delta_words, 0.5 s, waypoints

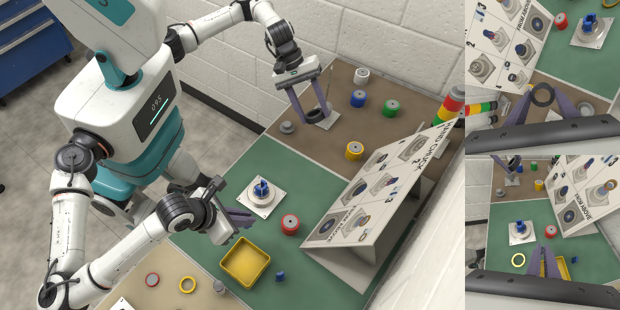R -29 838 404, 52 79 31, 51 0 -86, 9. L 177 818 718, 39 82 -42, -88 46 9, 58. Camera 970, -7 81 58, 100 8 0

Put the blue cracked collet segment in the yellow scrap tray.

R left 11 down 41 near 72 cw 10 tipright 1 close 2 L right 0 tipaway 0 close 10
